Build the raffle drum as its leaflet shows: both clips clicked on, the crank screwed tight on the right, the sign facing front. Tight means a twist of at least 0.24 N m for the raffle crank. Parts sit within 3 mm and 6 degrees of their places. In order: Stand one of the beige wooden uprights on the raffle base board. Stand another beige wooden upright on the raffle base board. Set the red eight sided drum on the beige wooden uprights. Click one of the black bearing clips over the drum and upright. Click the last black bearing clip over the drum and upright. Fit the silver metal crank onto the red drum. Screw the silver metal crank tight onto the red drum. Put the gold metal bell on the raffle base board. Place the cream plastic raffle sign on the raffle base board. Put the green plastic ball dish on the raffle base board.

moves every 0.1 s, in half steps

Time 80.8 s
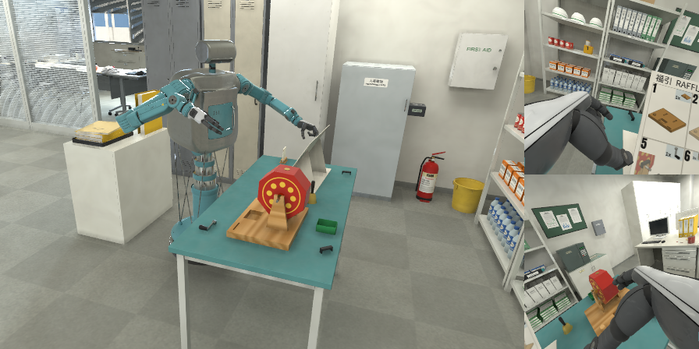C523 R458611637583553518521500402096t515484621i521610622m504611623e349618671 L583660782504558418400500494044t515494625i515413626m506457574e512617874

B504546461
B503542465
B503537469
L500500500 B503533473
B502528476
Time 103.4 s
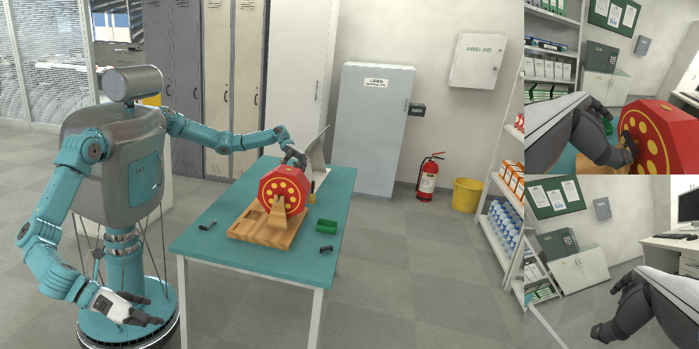C523 R441675422566557550560500420043t515507625i515587626m506544575e348655473 L540647605474557422405499531041t515492625i515415626m506456574e462639668

R503532463
R502518480499500502500
hold
R501502498
hold
hold
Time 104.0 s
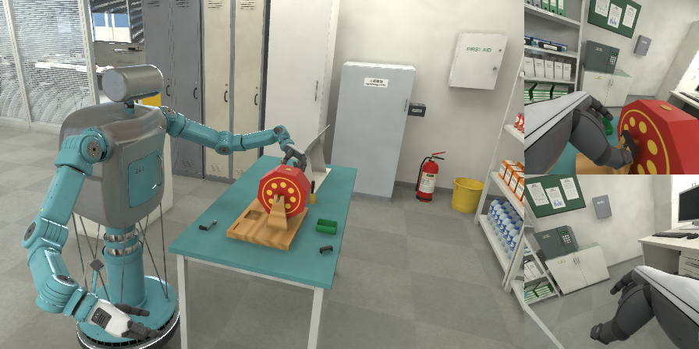C523 R442679419565557550561500421044t515507625i515587626m506544575e354654472 L540647605474557422405499531041t515492625i515415626m506456574e462639668

B500499502
B499495508
B498490515
B498485523
B498480531
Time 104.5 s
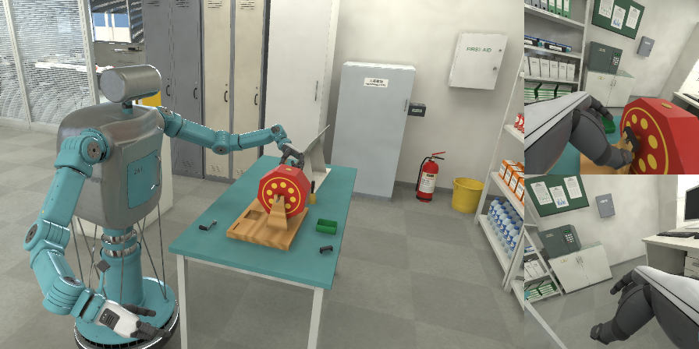C523 R447679419563557553564500423044t515507625i515587626m506544575e357654468 L537647609477557421404499527041t515492625i515415626m506456574e457639669

B497475538
B496471544
B496467551
B496463557
B496460562
